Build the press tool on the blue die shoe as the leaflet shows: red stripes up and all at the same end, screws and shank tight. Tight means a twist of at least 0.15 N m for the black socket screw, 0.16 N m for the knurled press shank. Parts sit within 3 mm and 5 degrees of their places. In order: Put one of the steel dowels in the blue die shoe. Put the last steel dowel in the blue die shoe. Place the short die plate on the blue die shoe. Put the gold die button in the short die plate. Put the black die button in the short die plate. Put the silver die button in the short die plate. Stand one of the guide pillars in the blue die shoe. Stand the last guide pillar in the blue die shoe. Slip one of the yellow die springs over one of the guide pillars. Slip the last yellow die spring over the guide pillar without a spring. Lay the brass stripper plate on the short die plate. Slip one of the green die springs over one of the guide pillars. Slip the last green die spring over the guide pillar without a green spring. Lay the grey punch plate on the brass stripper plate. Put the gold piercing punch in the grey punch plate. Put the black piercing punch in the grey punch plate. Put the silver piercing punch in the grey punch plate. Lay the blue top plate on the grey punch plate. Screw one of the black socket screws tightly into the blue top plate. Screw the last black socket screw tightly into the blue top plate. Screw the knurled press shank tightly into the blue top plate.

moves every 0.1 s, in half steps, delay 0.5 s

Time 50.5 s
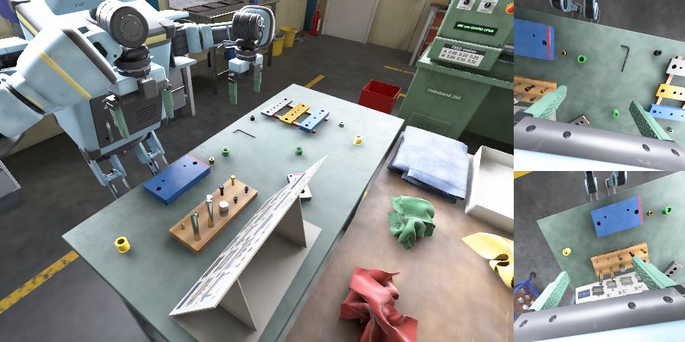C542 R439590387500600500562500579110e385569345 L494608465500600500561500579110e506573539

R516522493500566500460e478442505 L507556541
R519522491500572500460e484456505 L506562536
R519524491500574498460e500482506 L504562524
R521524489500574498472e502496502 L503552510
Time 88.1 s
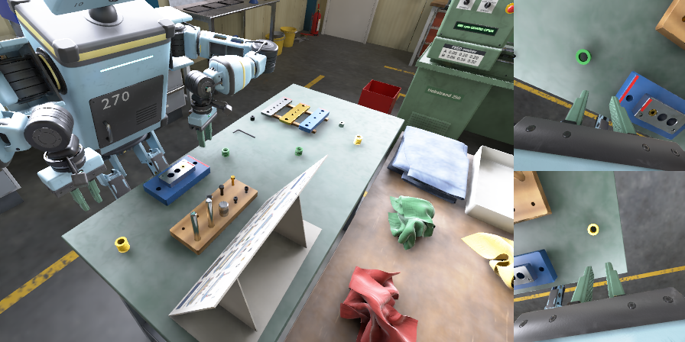C542 R406630359500600501443500418022e331569338 L460646453500600500466500406038e508588510

L554506590
L554506592
L550504591
L548504591
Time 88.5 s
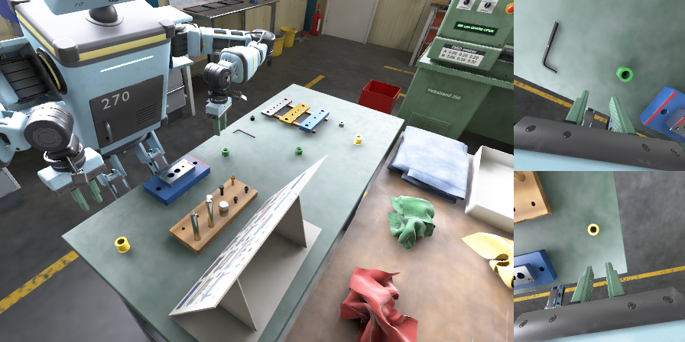C542 R406630359500600500443500418022e331569338 L471647473500600500466500406038e506587538

L550502591
L552502590
L549506583e432492556
L541510571
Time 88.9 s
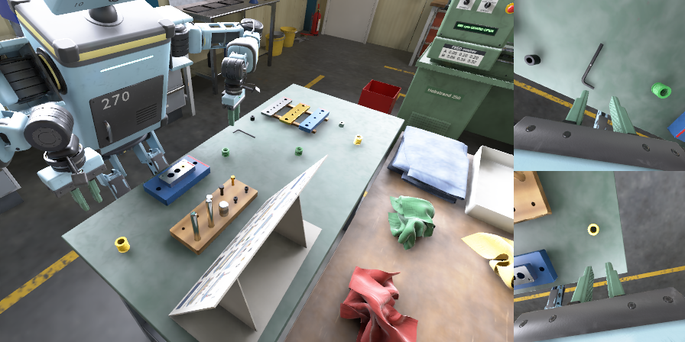C542 R406630359500600500443500418022e331569338 L483649493500600500466500406038e494585566

L527516550
L512524527
L505522508
L502512502
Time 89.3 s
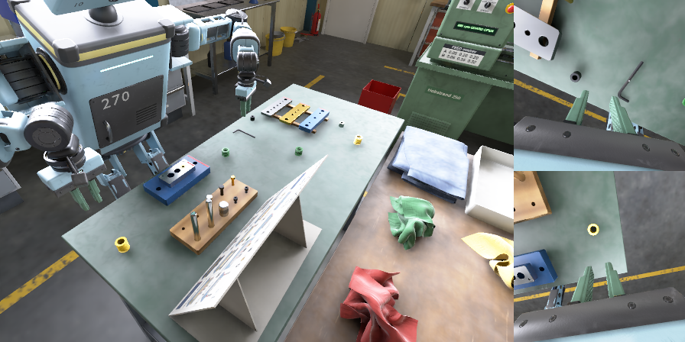C542 R406629359500600500443500418022e331569338 L494649513500600500466500406038e477580584

hold
hold
hold
L504514498
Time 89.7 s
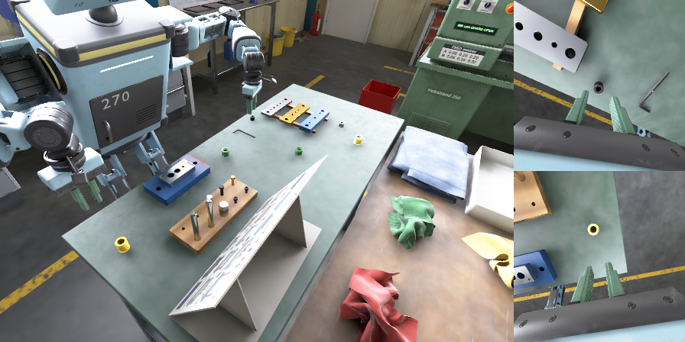C542 R406629359500600500443500418022e331569338 L498653522500600500466500406038e468580590

L508526499
L508530501
L502526500
L500514500
L500504500
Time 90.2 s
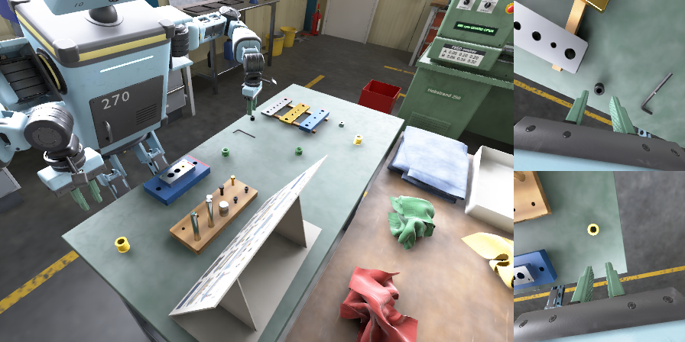C542 R406629359500600500443500418022e331569338 L499654522500600500466501406038e469580590

hold
hold
L500500500500500500462
hold
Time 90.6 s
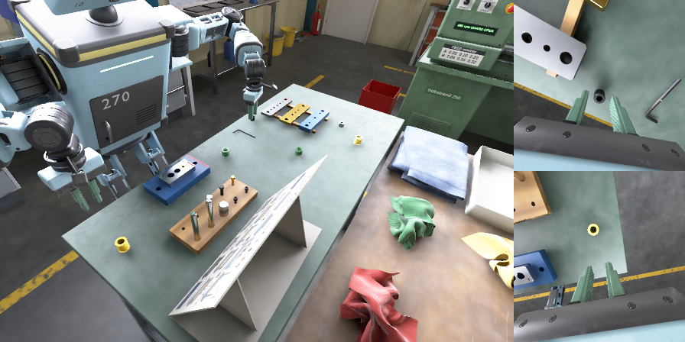C542 R406630359500600500443500418022e331569338 L500660522500600501466501406038e471580588

hold
hold
hold
hold
L498474496
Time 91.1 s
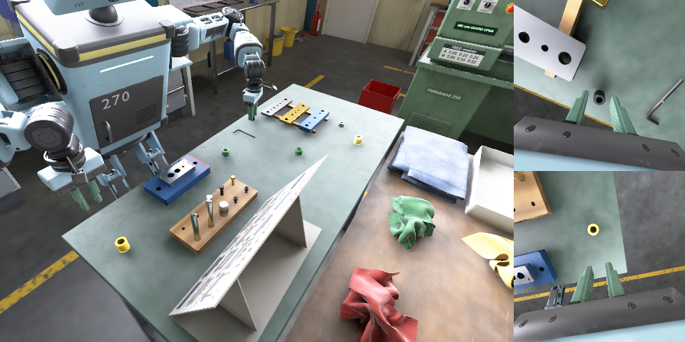C542 R406629359500600500443500418022e331569338 L500661522500600501466501406034e471580588

L493450487
L477448460
L460460431
L452474415
L448488408
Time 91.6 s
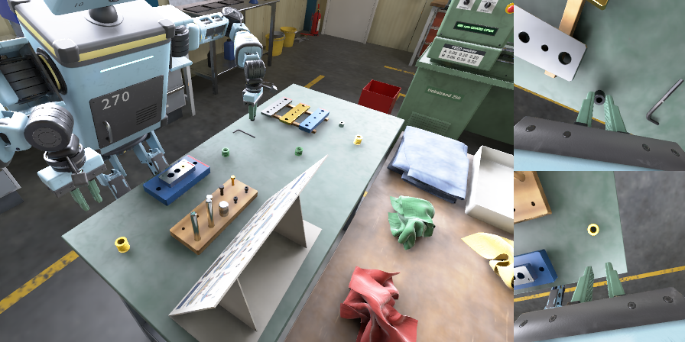C542 R406629359500600500443500418022e331569338 L500661522500600501466501406019e471580588

L446494406
L446492406e582512407
L446494404
L446494406
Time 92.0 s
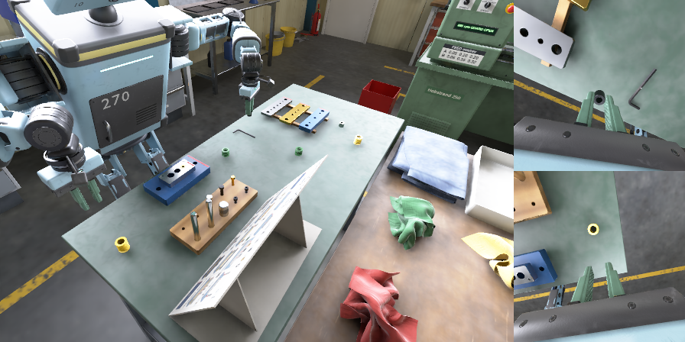C542 R405629360500600500443500418022e331569338 L495651514501600501466501406019e474580586

L442494406
L444494408
L446494406
L448492406e523504365
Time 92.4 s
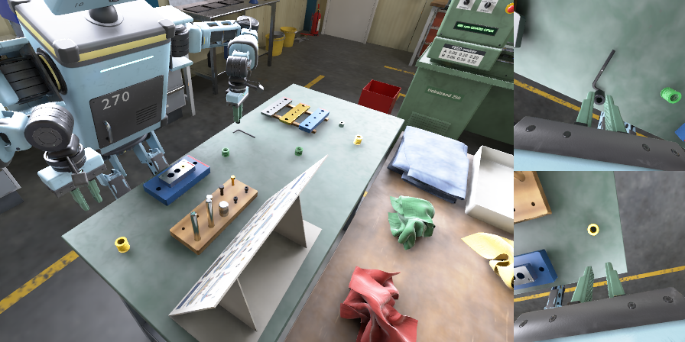C542 R406630359500600500443500418022e331569338 L483648493500600501466501406019e492584569

L446492406e511502366
L446494406e498502372
L446496406
L446492406
